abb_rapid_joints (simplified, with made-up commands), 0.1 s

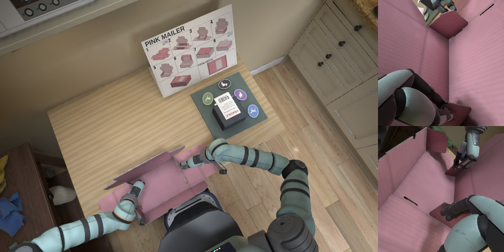R joints 22 45 -38 117 86 -76 -4, 350 -120 921, 0 1 -100, 25 97 1, 81, tips 13 -11 103, 18 87 105, 3 90 106. L joints 84 55 -120 126 20 -52 96, 371 134 918, 17 14 -98, -64 76 -1, 0, tips 13 -33 104, 14 -41 105, 5 -38 53. Torso joints 350. Base. Camera 262 -54 1940, 24 -12 -96, -45 -89 0
T_ROB_R: MoveAbsJ [22.3,45.0,-37.7,117.0,85.6,-76.5,-4.2], v10, fine, tool0;
T_ROB_R: g_MoveTo 80.6;
T_ROB_R: Set_thumb [12.9,-10.8,103.2];
T_ROB_R: Set_index [18.0,87.4,104.8];
T_ROB_R: Set_middle [3.2,89.6,105.6];
T_ROB_L: MoveAbsJ [84.4,54.6,-120.1,126.4,20.1,-52.4,96.1], v10, fine, tool0;
T_ROB_L: g_MoveTo 0.0;
T_ROB_L: Set_thumb [12.5,-33.0,104.0];
T_ROB_L: Set_index [14.3,-41.3,104.8];
T_ROB_L: Set_middle [5.3,-37.9,53.0];
Set_torso [349.7];
Set_base [0.0,0.0,0.0];

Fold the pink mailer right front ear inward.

T_ROB_R: MoveAbsJ [19.8,47.7,-33.9,116.0,93.3,-75.3,-14.0], v200, fine, tool0;
T_ROB_R: Set_thumb [12.4,-11.4,102.7];
T_ROB_R: Set_index [18.0,88.5,104.5];
T_ROB_R: Set_middle [3.2,89.8,105.0];
T_ROB_L: MoveAbsJ [83.5,54.0,-120.3,125.1,19.3,-51.4,95.9], v60, fine, tool0;
T_ROB_L: Set_thumb [19.0,-70.2,79.8];
T_ROB_L: Set_index [23.0,-6.5,77.3];
T_ROB_L: Set_middle [5.3,-37.9,52.9];
